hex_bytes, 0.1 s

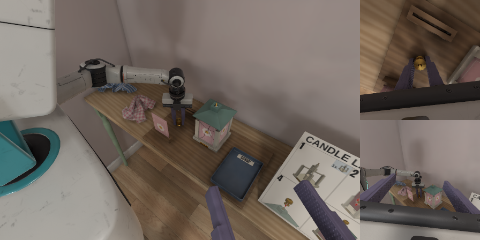R 100 253 95, -17 7 98, 96 23 15, 128. L -30 689 622, 0 100 0, 100 0 -8, 29. Base. Camera 1519, -3 74 68, 100 4 0

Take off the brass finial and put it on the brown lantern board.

800800800800800800000800800800800800800A04800800800
